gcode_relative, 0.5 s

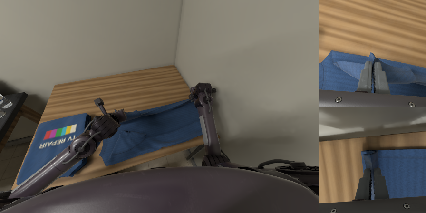R 591 -282 56, 41 -6 -91, -90 -18 -40, 5. L 445 194 163, 69 14 -71, 29 -95 9, 3. Base. Head -5 54. Camera 127 -6 646, 58 -5 -81, -9 -100 0

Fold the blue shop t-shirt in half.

T1 G91 G1 X-2.7 Y-1.0 Z-7.7 A0.6 B-4.2 C-0.1 S5.0
T2 G91 G1 X-45.3 Y-8.0 Z-43.0 A-0.3 B0.9 C0.1 S4.6
